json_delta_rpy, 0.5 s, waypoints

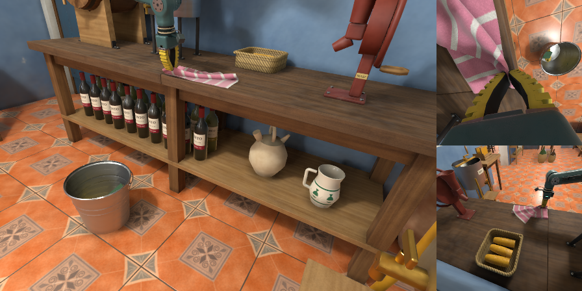R 101 49 730, -8 12 -99, 52 -84 -15, 1. Base. Camera 1064 -292 980, -73 45 -51, 49 87 7

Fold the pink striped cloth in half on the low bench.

{"arm": {"position": {"x": 0.4, "y": -0.3, "z": -15.7}, "rotation": {"roll": -2.1, "pitch": -1.9, "yaw": 0.1}, "grip": 0.14}, "base": {"forward": 0.1, "left": 0.0, "turn_left": 0.0}}
